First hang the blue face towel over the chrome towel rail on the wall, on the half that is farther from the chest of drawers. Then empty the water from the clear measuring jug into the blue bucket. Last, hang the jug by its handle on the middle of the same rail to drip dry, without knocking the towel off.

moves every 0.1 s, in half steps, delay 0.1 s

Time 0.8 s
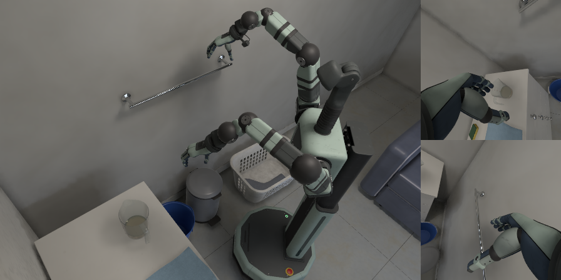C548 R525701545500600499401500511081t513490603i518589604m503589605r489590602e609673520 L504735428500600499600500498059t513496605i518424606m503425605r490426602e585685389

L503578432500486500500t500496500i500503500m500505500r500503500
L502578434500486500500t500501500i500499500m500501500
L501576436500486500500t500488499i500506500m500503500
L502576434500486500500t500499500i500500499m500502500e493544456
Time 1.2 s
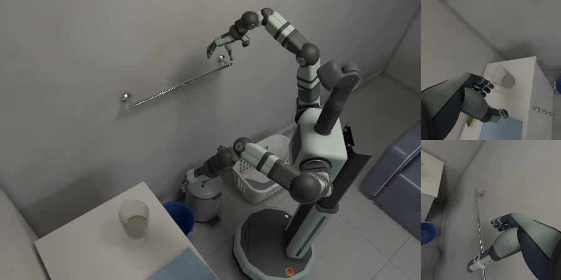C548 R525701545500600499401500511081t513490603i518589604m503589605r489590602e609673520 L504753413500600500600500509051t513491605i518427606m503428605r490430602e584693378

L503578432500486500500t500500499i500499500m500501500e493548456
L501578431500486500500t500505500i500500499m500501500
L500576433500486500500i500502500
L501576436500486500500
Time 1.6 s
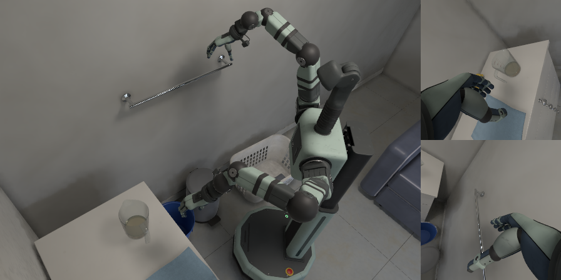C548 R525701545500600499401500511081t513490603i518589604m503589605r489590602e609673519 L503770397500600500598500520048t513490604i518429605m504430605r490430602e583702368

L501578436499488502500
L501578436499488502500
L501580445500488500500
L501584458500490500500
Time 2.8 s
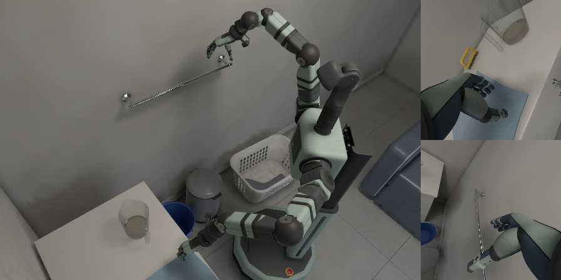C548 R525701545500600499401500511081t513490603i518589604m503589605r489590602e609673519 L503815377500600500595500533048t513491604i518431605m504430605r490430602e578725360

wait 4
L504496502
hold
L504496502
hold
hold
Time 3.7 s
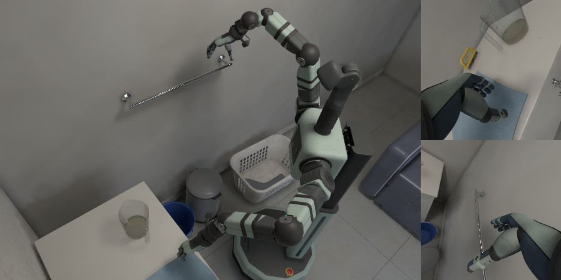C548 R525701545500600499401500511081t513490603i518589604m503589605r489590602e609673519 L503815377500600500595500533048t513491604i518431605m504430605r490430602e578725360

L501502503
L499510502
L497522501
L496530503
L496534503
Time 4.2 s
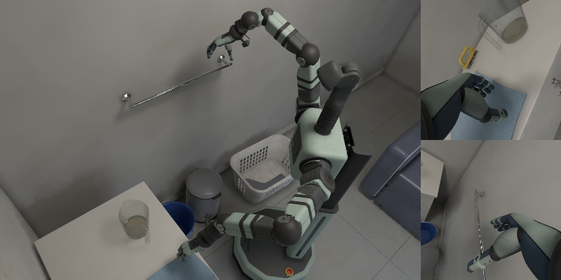C548 R525701545500600499401500511081t513490603i518589604m503589605r489590602e609673519 L502818377500600500594500533048t513491604i518431605m504430605r490430602e576726361

L496536500
L499530502
L502522501
L502514501
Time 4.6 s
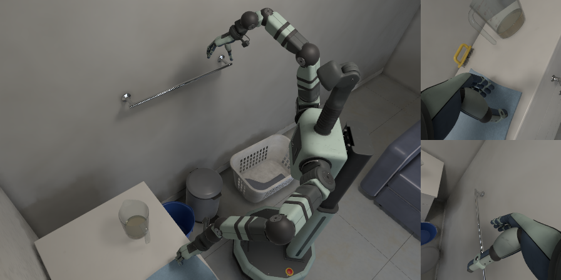C548 R525701545500600499401500511081t513490603i518589604m503589605r489590602e609673519 L501826378500600500595500533048t513491604i518431605m504430605r490430602e572729363

L502512501
L502506501
L504504502
hold
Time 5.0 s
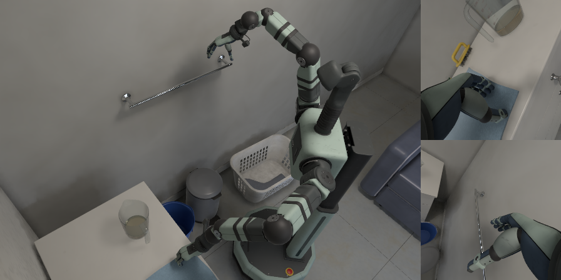C548 R525701545500600499401500511081t513490603i518589604m503589605r489590602e609673519 L501828378500600500595500533048t513491604i518431605m503431605r490430602e571731363

hold
Lt500498500i500502500m500501500r500502500
Lt500495500i500505500m500505500r500505500
hold
Lt500495500i500505500m500505500r500505500
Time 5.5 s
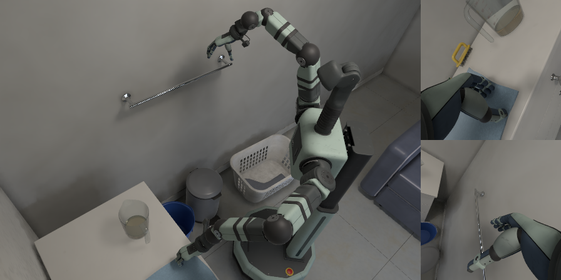C548 R525701545500600499401500511081t513490603i518589604m503589605r489590602e609673519 L501828378500600500595500533044t512489604i518433605m503433605r490433602e571731363

Lt500496500i500505500m500505500r500505500
Lt500496500i500505500r500505500
Lt500496500i500505500m500505500r500505500
Lt500496500i500505500m500504500r500505500
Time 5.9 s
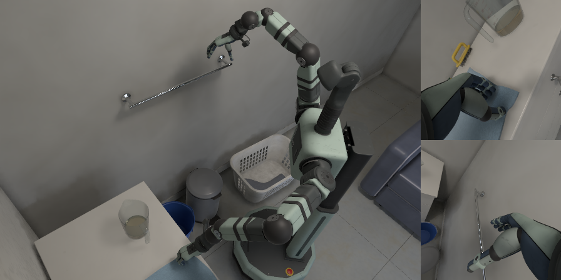C548 R525701545500600499401500511081t513490603i518589604m503589605r489590602e609673519 L501828378500600500595500533035t512485604i517439605m503438605r490439602e571731363

Lt500495500i500505500m500504500r500505500
Li500505500m500504500r500505500
Lt501495500i500505500m500504500r500505500
Lt501495500i500505500m500504500r500505500
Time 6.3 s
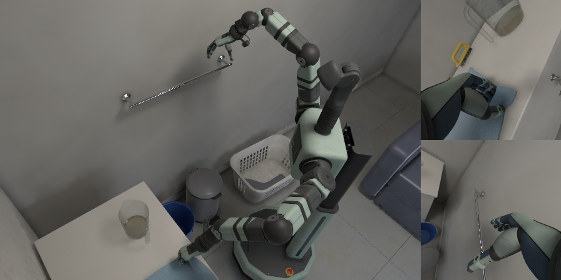C548 R525701545500600499401500511081t513490603i518589604m503589605r489590602e609673519 L501828378500600500595500533026t512481605i517444605m503443605r490445602e571731363

Lt501495500i500505500m500504500r500505500
Lt500494500i500505500m500504501r500505500
Lt500494500i500505500m500504501r500505500
Lt500494500i500506500m500505500r500505500
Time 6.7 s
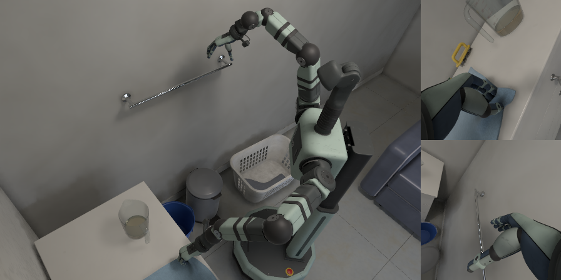C548 R525701545500600499401500511081t513490603i518589604m503589605r489590602e609673519 L501828378500600500595500533015t512476605i517449606m503448605r490451602e571731363

Lt500494500i500506500m500505500r500505500
Lt500494500i500506500m500505500r500506500
Lt500493499i500507499m500505500r500506500
Lt500492499i500508498m500505500r500505500
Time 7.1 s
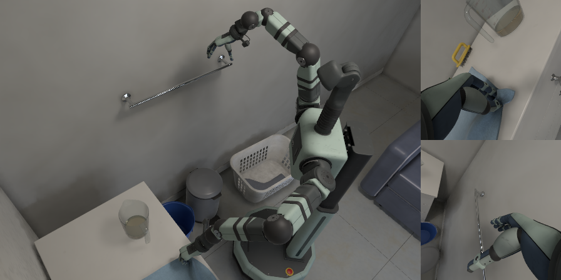C548 R525701545500600499401500511081t513490603i518589604m503589605r489590602e609673519 L501828378500600500595500533006t513473606i518455606m503453606r489457603e571731363

Lt500496499i500503499m500506500
Lm500506499
L504500500t500493498i500504499
L506494501t501480494i499510496m500504497
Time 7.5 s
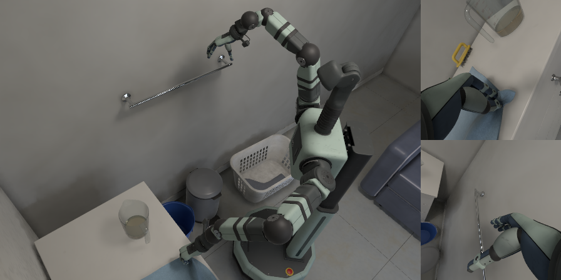C548 R525701545500600499401500511081t513490603i518589604m503589605r489590602e609673519 L501828378500600500595500533004t513473606i518457606m503457606r489461603e571731363

L505478503t503469487i498516492m501507495
L504458502t504464482i497520490m501509494
L503440504499500502500
L504426506497500505500
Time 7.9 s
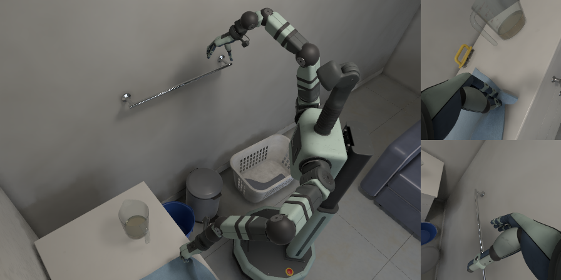C548 R525701545500600499401500511081t513490603i518589604m503589605r489590602e609673519 L501822378500600500595500533000t513470605i518457606m503457606r489461603e573728362

L503412508497502510500e536474482
L503404508496504513500
L502400510495504515500
L502396510496502518500
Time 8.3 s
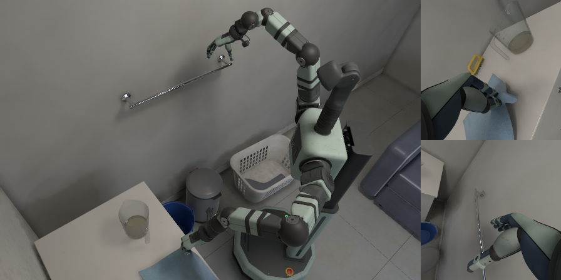C548 R525701545500600499401500511081t513490603i518589604m503589605r489590602e609673519 L501803379492600498595509531000t513469605i518457606m502457605r489461603e581723359

L501394512495502520500
L501394512493504519500
L502394510493504519500e530484493
L504398511494504517500e525486495
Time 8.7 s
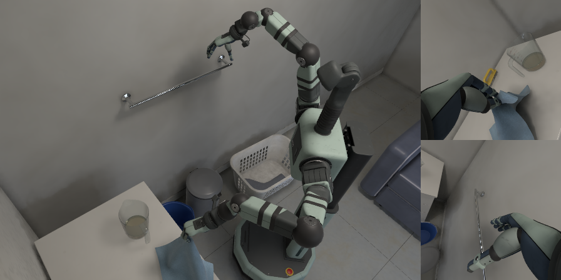C548 R525701545500600499401500511081t513490603i518589604m503589605r489590602e609673520 L500780380477597494593524528000t513469605i518457606m502457605r489461603e589717356

L501396512496504518500e521492495
L502396510495502520500e513504493
L502396510493502519500e505510494
L501396512493504519500e499508497
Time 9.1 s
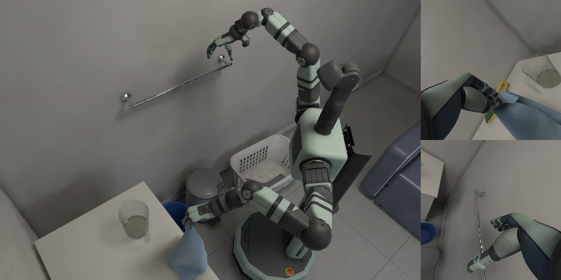C548 R525701545500600499401500511081t513490603i518589604m503589605r489590602e609673519 L500757382463593491589538525000t513469605i518457606m502457605r489461603e595717354

L500400518495506520500e498494504
L497404528495508520500e500480509
L495410542496512521500e492482512
L491418558496516521500e487484512
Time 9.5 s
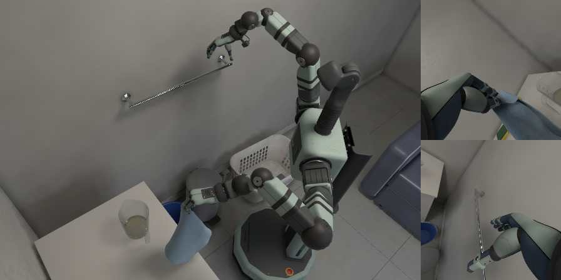C548 R525701545500600499401500511081t513490603i518589604m503589605r489590602e609673520 L498736387450586490584551518000t513469605i518457606m502457605r489461603e595716354

L488426568499520520500
L486428573499522520500
L487428576498522521500
L487430576498522521500
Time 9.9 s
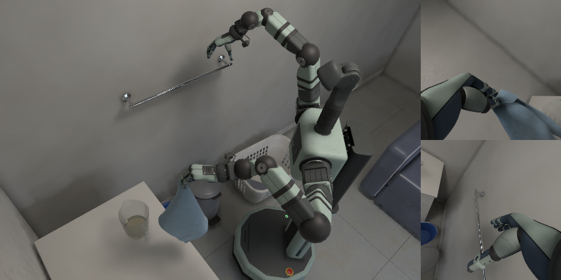C548 R525701545500600499401500511081t513490603i518589604m503589605r489590602e609673519 L495720402437578498577563505000t513468605i518457606m502457605r489461603e593711357

L488432574499522520500
L488436577499524520500
L495446582501524516500
L502458586501524512500
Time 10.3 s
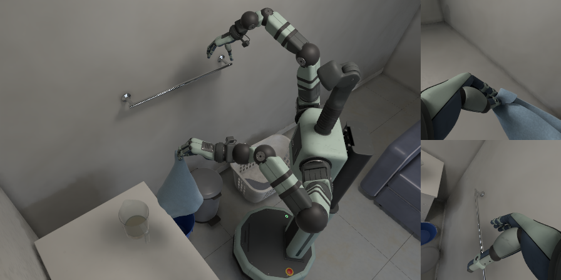C548 R525701545500600499401500511081t513490603i518589604m503589605r489590602e609673519 L491706419427568509567574492000t514468605i518456606m502457605r489461603e590706362

L510472592500524509500
L516484597500524504500e475486528
L520492599499524502500
L521492602500526500500
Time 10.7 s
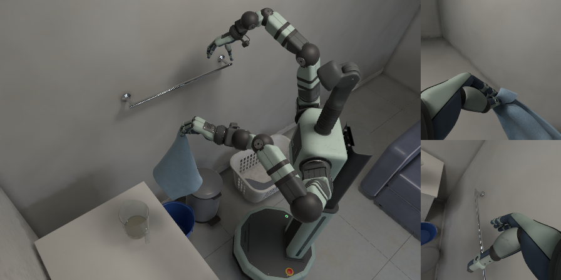C548 R525701545500600499401500511081t513490603i518589604m503589605r489590602e609673519 L493701439427564522562576481000t514468605i518456606m502457605r489461603e586701367

L521492602500526500500
L522494600500524500500
L522496596500524500500
L519494588502522501500
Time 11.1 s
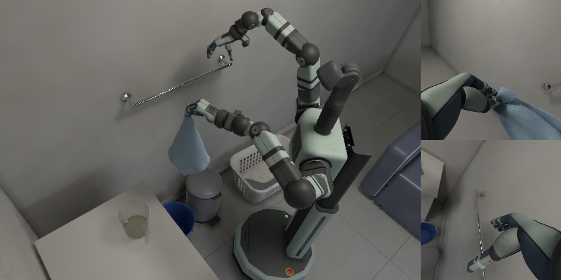C548 R525701545500600499401500511081t513490603i518589604m503589605r489590602e609673520 L498700462433565535557576470000t514468605i518456606m502458605r489461603e581697376

L514494574502518501500
L514496558500516500500
L511496541499512502500
L508496524
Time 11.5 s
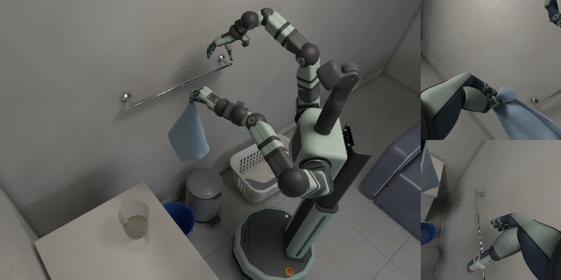C548 R525701546500600499401500511081t513490603i518589604m503589605r489590602e609673520 L501699477438565544553576463000t515468605i518456606m502458605r489461603e577694383

L505496512502504501500
hold
L503500499500500500500
hold
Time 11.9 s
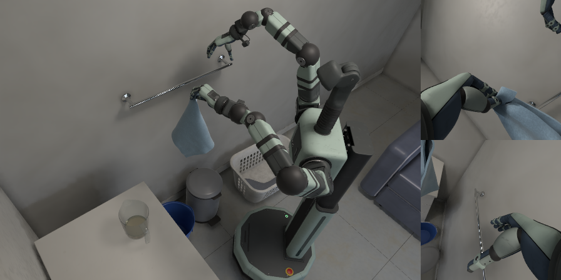C548 R525701546500600499401500511081t513490603i518589604m503589605r489590602e609673520 L501699480438564546552577462000t515468605i518456606m502458605r489461603e576694385

hold
R503500499
R496502496496500503500
R487508487489502504500
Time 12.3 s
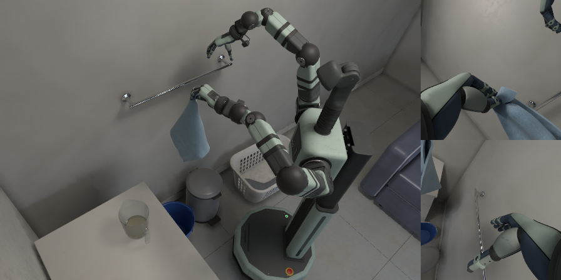C548 R525701545500600499401500511081t513490603i518589604m503589605r489590602e609673519 L501699480438564545552577462000t515468605i518456606m502458605r489461603e576694385

R476514477482502505500
R465518467477502506500
R456522458470504507500e488502519
R452526449464506509500e490502524
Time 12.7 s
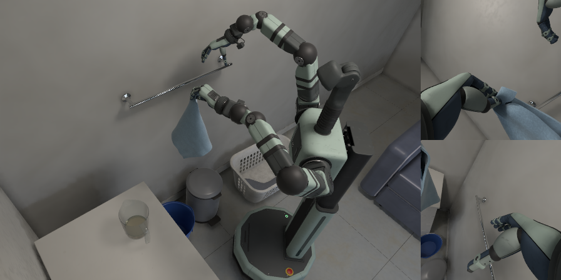C548 R518704539496599484401498513081t513490603i518589604m503589605r489590602e607674521 L501699480438564545552577462000t515468605i518456606m502458605r489461603e576694385

R448526438457506510500e488506525
R448524429453508510500e481508529
R448524425447512507500e482508531
R450524421443514507500e479510537
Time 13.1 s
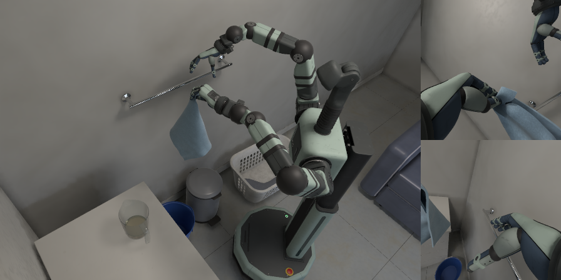C548 R506710524488588454402497519081t513490603i518589604m503589605r489590602e605675527 L501699480438564545552577462000t515468605i518456606m502458605r489461603e576694385

R455524424442516505500e480512539
R460526429441518502500e480516546
R469528436441520502500e480518553
R481530444445524499500e484520555
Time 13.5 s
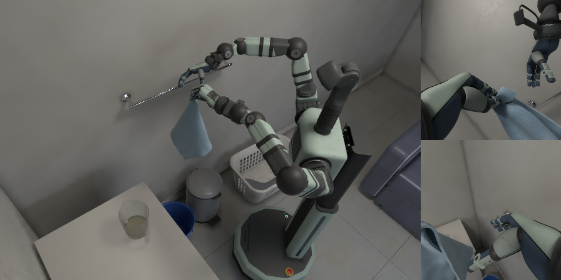C548 R495715507479560423405506531081t513490603i518589604m503590605r489590602e601677535 L501699480438564545552577462000t515468605i518456606m502458605r489461603e576694385

R494532450450524497500e484524559
R506528456458524499500e488528561
R519522462466524501500e490530560
R529514472474522503500e493530559
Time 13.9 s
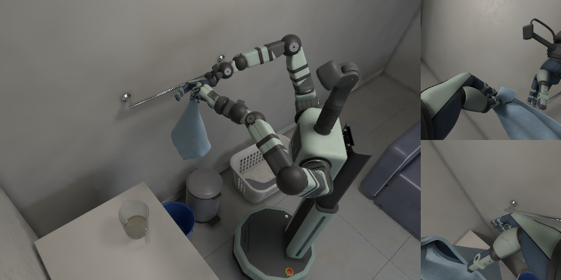C548 R494720496464530412412521543081t513490603i518589604m503590605r489590602e599682548 L501699480438564545552577462000t515468605i518456606m502458605r489461603e576694385

R539506479479522505500e496532558
R546496489485520508500e497534555
R549488500490518511500e501534552
R551480510496516516500e503534548
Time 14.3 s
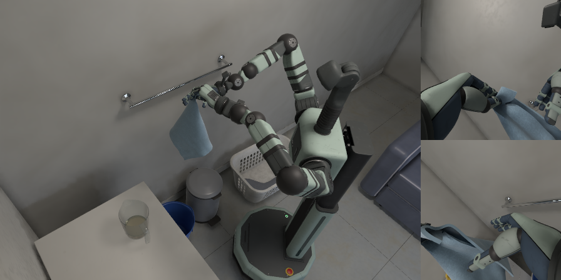C548 R502720492450515415418523552081t513490603i518589604m503590605r489590602e599688561 L501699480438564545552577462000t515468605i518456606m502458605r489461603e576694385

R550474516499514520500e505532543
R548472520501512521500e506530537
R544472520502512519500e506528532
R538472521502510519500e506526528 L503498499
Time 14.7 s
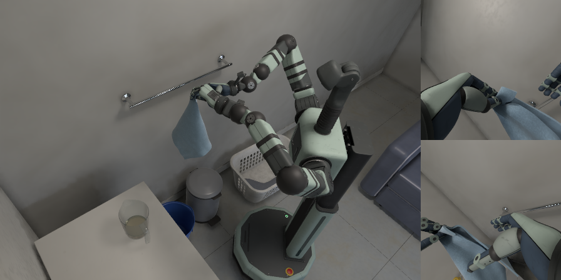C548 R512715496440507421421511561081t513490603i518589604m503590605r489590602e601695571 L501699480438564545552577462000t515468605i518456606m502458605r489461603e576694385

R532474521503508517500e507520521
R528480516503506513500e504514515
R520486510502504510500e500510509 Li497522489
R511492505e500508504
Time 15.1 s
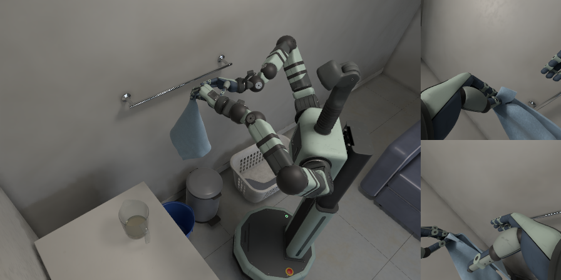C548 R518710501435501424424502565081t513490603i518589604m503590605r489590602e603699576 L501699480438564545552577462000t515468605i518456606m502458605r489461603e576694385

R504496500501502503500e497504501
hold
R504500497500500500500
R504500497
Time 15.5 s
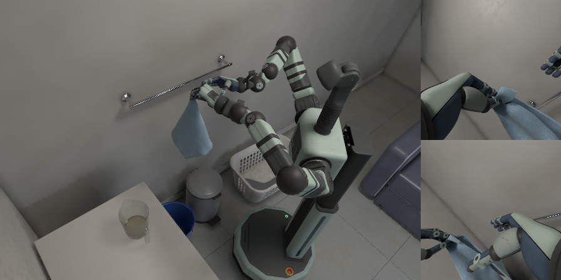C548 R519709501434500425425500566081t513490603i518589604m503590605r489590602e603700577 L501699480438564545552577462000t515468605i518456606m502458605r489461603e576694385

hold
R503498499
hold
hold
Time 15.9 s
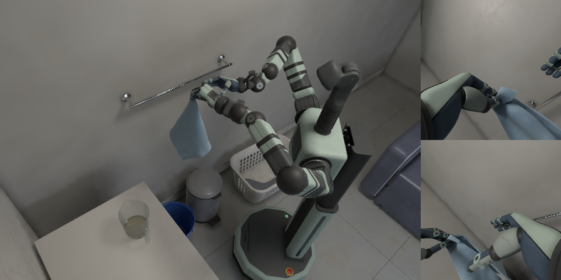C548 R519709501434500425425500566081t513490603i518589604m503590605r489590602e603700577 L501699480438564545552577462000t515468605i518456606m502458605r489461603e576694385

hold
hold
hold
hold
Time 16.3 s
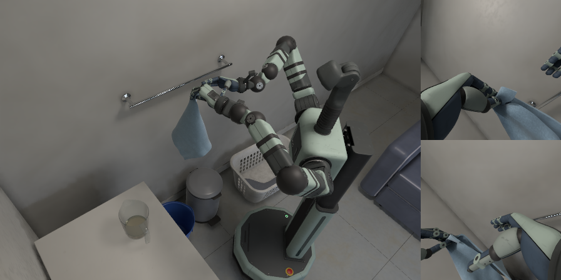C548 R519709501434500425425500566081t513490603i518589604m503590605r489590602e603700577 L501699480438564545552577462000t515468605i518456606m502458605r489461603e576694385

hold
hold
hold
hold
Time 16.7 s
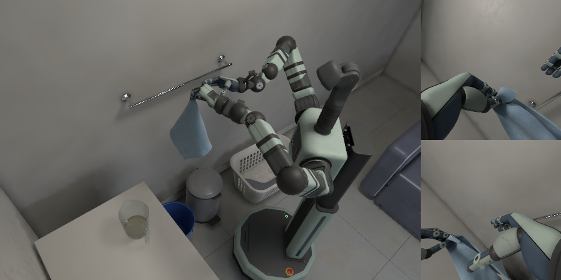C548 R519709501434500425425500566081t513490603i518589604m503590605r489590602e603700577 L501699480438564545552577462000t515468605i518456606m502458605r489461603e576694385

hold
hold
hold
hold
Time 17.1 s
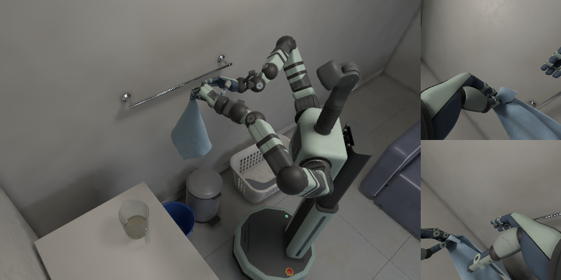C548 R519709501434500425425500566081t513490603i518589604m503590605r489590602e603700577 L501699480438564545552577462000t515468605i518456606m502458605r489461603e576694385

hold
hold
hold
hold
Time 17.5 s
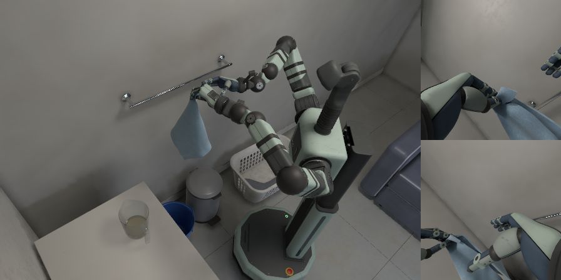C548 R519709501434500425425500566081t513490603i518589604m503590605r489590602e603700577 L501699480438564545552577462000t515468605i518456606m502458605r489461603e576694385

hold
hold
hold
hold
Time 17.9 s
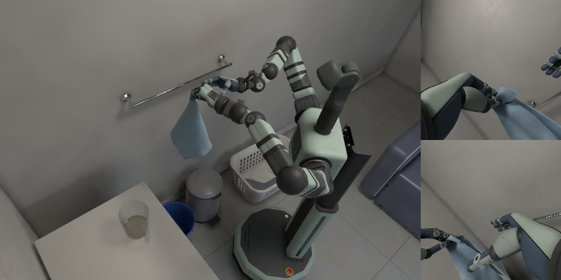C548 R519709501434500425425500566081t513490603i518589604m503590605r489590602e603700577 L501699480438564545552577462000t515468605i518456606m502458605r489461603e576694385

hold
R496498494t500501501i500498501m500498500r500498500
R489498486t500504501i500495501m500495500r500495500
R478500473t500504501m500495500r500495500
R465500462t500506501i500495500m500495500r500495500
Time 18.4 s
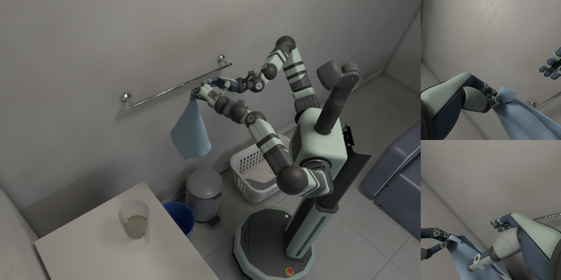C548 R517709500434500425425500566081t513491604i518587605m503587605r490587602e601699575 L501699480438564545552577462000t515468605i518456606m502458605r489461603e576694385

R456498454t500507500i500495500m500495500r500495500
R452498449i500495500m500495500r500495500
R452498449t500504500i500495500m500495500r500495500
R457498456t500506500i500495500m500495500r500495500
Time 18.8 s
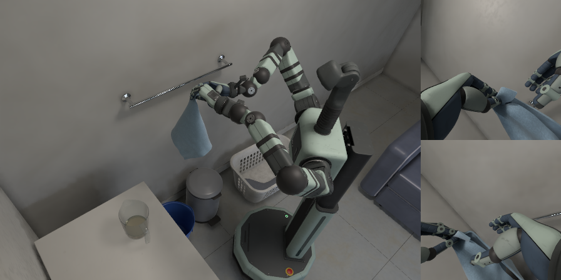C548 R508709491434500425425500566069t513499604i518580605m503581605r490581602e593696566 L501699480438564545552577462000t515468605i518456606m502458605r489461603e576694385

R467498463t500506500i500495500m500495500r500495500
R476498472t500505500i500495500m500495500r500495500
R485498481t500505500i500495500m500495500r500495500
R492498489t500505500i500495500m500495500r500495500
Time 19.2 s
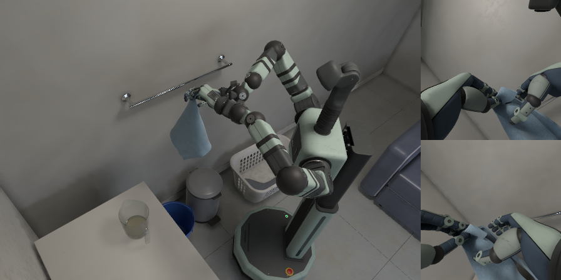C548 R499709482434500425425500566057t513505604i518573605m503575605r490575602e586696557 L501699480438564545552577462000t515468605i518456606m502458605r489461603e576694385

R497498496t500505500i500495500m500495500r500495500
Rt500505500i500495500m500495500r500495500
Rt500505500i500495500m500495500r500495500
Rt500504500i500495500m500495500r500495500
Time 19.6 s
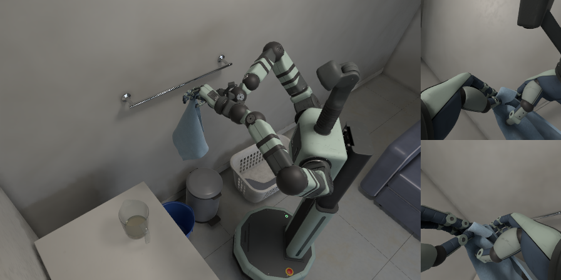C548 R497709481434500425425500566045t513510604i517567605m504569605r490569602e584696555 L501699480438564545552577462000t515468605i518456606m502458605r489461603e576694385

Rt500504500i500495500m500495500r500495500
Rt500504500i500495500m500495500r500495500
Rt500504500i500495500m500495500r500495500
Rt500504500i500495500m500495500r500495500
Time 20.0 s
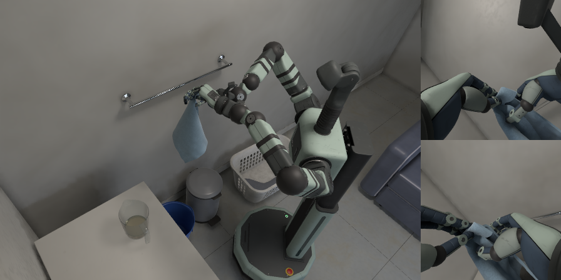C548 R498709481434500425425500566034t513515604i517561605m504562605r490562602e584696555 L501699480438564545552577462000t515468605i518456606m502458605r489461603e576694385

Rt500504500i500495500m500495500r500495500
Rt500504500i500495500m500495500r500495500
Rt500504500i500495500m500495500r500495500
Rt500505500i500495500m500495500r500495500
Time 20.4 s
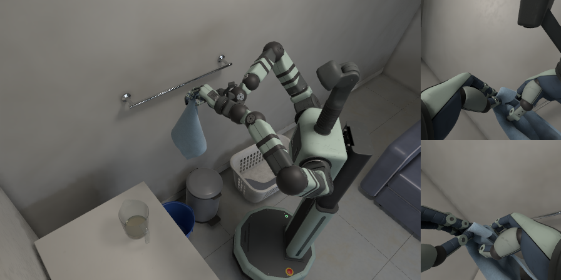C548 R498709481434500425425500566023t513520604i517555605m504556605r490556602e584696555 L501699480438564545552577462000t515468605i518456606m502458605r489461603e576694385

Rt500505500i500495500m500495500r500495500
Rt500505500i500494500m500495500r500495500
Rt500505500i500494500m500495500r500495500
Rt500505500i500494500m500495500r500495500
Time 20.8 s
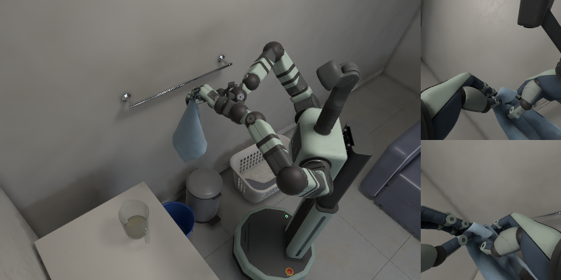C548 R498709481434500425425500566012t513525605i517549606m504550605r490550602e584696555 L501699480438564545552577462000t515468605i518456606m502458605r489461603e576694385

Rt500506500i500494499m500495500r500495500
Rt500506500i500493499m500495500r500495500
Rt499508499i500493498m500494499r500494500
Rt499503499m500494499r500494500
